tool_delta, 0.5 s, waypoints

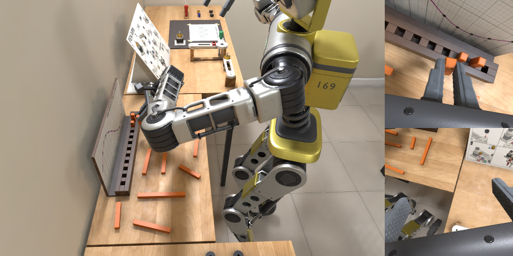R 85 392 1082, -51 82 -27, -47 -1 88, 110. L -187 661 758, -59 80 -1, -20 -14 97, 13. Base. Camera 769, 0 69 72, 100 0 0

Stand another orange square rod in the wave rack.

R501500500 L515504526500516523487 B500500500
